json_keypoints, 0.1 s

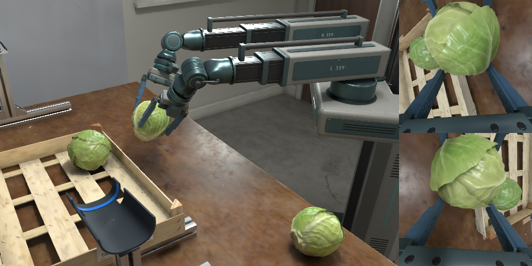R 681 241 166, 21 51 -83, 81 39 44, 80. L 630 343 167, 53 -15 -83, -80 -40 -44, 80. Camera 309 1359 752, 15 -85 -50, -98 -19 1
{"right": {"points": [655.4, 179.9, 266.6, 640.3, 221.4, 144.4, 721.0, 260.7, 188.6]}, "left": {"points": [566.0, 360.9, 266.8, 590.0, 323.2, 144.8, 670.1, 363.5, 189.1]}}

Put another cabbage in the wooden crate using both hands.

{"right": {"points": [677.6, 230.6, 269.0, 659.2, 274.1, 147.9, 737.6, 317.1, 192.7]}, "left": {"points": [584.1, 395.4, 268.0, 610.6, 357.5, 146.5, 688.9, 401.0, 191.2]}}
